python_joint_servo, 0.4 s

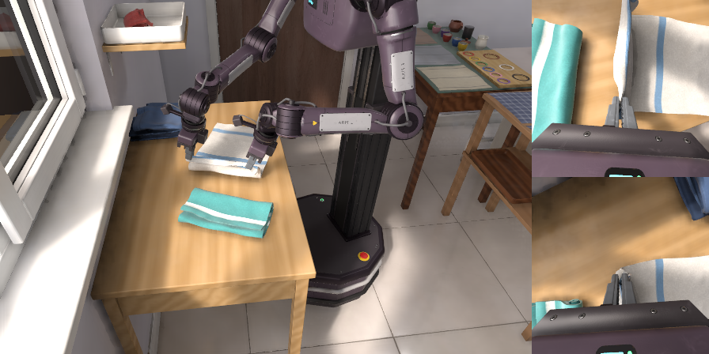R joints 33 -8 -40 56 -13 -88 86, 555 7 837, 14 -21 -97, -59 -80 9, 5. L joints -7 23 -14 109 -64 -56 51, 394 123 838, 25 -28 -93, -58 -81 9, 4. Torso joints 823. Base. Camera 707 1032 1577, -29 -72 -64, -93 37 0
right.servo_j([0.576, -0.132, -0.694, 0.982, -0.219, -1.530, 1.499])
right.gripper.move(0.005)
left.servo_j([-0.126, 0.408, -0.237, 1.898, -1.112, -0.971, 0.896])
left.gripper.move(0.004)
torso.move(0.823)
base.move(0.000, 0.000, 0.000)

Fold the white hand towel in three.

right.servo_j([0.658, -0.203, -0.722, 0.774, -0.186, -1.462, 1.493])
right.gripper.move(0.006)
left.servo_j([-0.106, 0.415, -0.222, 1.809, -1.091, -0.899, 0.843])
left.gripper.move(0.000)
